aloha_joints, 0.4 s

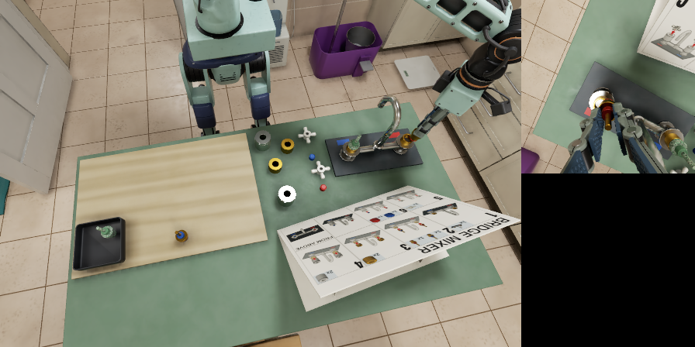R joints -41 59 12 47 -11 75 8, 503 479 1029, 1 0 -100, 66 -75 0, 17. Torso joints 431. Base. Camera 804 -32 1639, -39 8 -92, 20 98 1
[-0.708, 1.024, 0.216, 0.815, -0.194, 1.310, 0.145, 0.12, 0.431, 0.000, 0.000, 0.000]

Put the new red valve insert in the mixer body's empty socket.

[-0.725, 1.006, 0.219, 0.847, -0.189, 1.298, 0.169, 0.06, 0.431, 0.000, 0.000, 0.000]
